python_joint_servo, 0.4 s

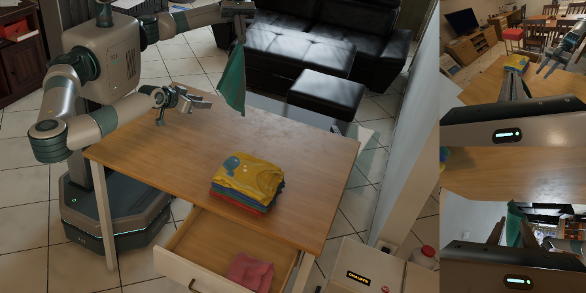R joints 96 56 -91 135 -102 27 18, 513 -33 947, 30 85 -42, -94 33 0, 40. L joints 95 62 -53 122 -78 61 -167, 557 170 1131, 51 -72 -47, -82 -58 0, 4. Torso joints 511. Base. Camera 1074 -1150 1728, -31 72 -62, 89 45 7
right.servo_j([1.669, 0.980, -1.582, 2.354, -1.774, 0.469, 0.316])
right.gripper.move(0.040)
left.servo_j([1.650, 1.078, -0.934, 2.133, -1.359, 1.068, -2.907])
left.gripper.move(0.004)
torso.move(0.511)
base.move(0.000, 0.000, 0.000)

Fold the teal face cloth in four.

right.servo_j([1.587, 0.720, -1.440, 2.473, -2.243, 0.779, 0.903])
left.servo_j([1.651, 1.079, -0.933, 2.133, -1.358, 1.068, -2.908])
left.gripper.move(0.006)
base.move(0.000, 0.000, -0.001)
